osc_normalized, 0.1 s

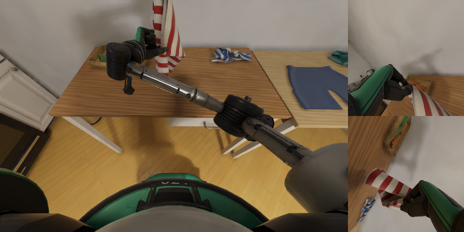R 560 41 1076, 56 -79 -27, 82 58 0, 0, tips 15 38 126, 16 52 126, 7 45 63, -10 43 56, -22 42 51. L 614 38 1235, 42 15 -89, -68 -61 -42, 0, tips 14 -38 125, 17 -54 126, 6 -45 63, -10 -43 56, -22 -42 51. Base. Head 0 52. Camera 117 0 1306, 53 0 -85, 0 -100 0

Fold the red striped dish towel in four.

[-0.028, -0.010, 0.008, 0.021, 0.020, 0.054, 1.00, 0.000, 0.000, 0.000, 0.000, 0.000, 0.000, 0.000, 0.000, 0.000, 0.000, 0.000, 0.000, 0.000, 0.000, 0.000, 0.003, -0.006, -0.005, -0.005, 0.018, -0.101, 1.00, 0.000, 0.000, 0.000, 0.000, 0.000, 0.000, 0.000, 0.000, 0.000, 0.000, 0.000, 0.000, 0.000, 0.000, 0.000, 0.000, 0.000, 0.000, 0.000, 0.000]
